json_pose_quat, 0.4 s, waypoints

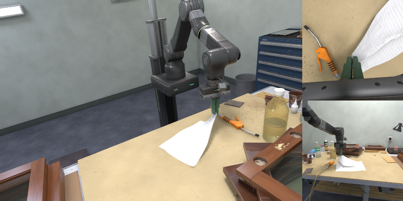R 697 -185 916, 0 0 -100, -30 -95 0, 2. Camera 1288 -685 1356, -85 32 -42, 41 90 -15
{"arm": {"position": [0.697, -0.185, 0.916], "rotation": [0.002, -0.988, 0.152, 0.001], "gripper": 0.002}}

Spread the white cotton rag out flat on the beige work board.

{"arm": {"position": [0.724, -0.153, 0.861], "rotation": [-0.001, -0.978, 0.211, 0.002], "gripper": 0.000}}
